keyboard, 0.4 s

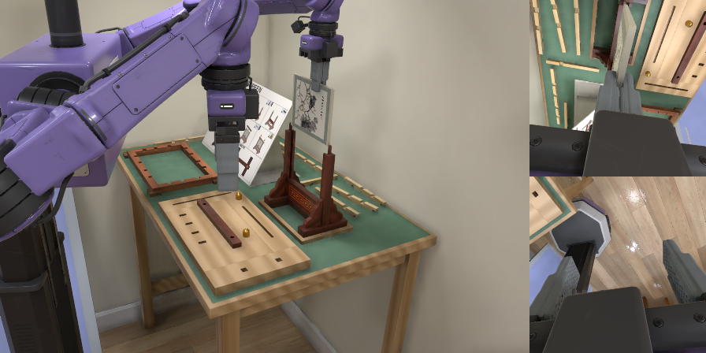R -50 286 638, 0 100 0, 13 0 -99, 94. L 141 292 1153, 0 100 0, -88 0 -47, 5. Base. Camera 653, 1 43 90, 100 -3 0

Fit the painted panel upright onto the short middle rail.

L> f16 w1 x5
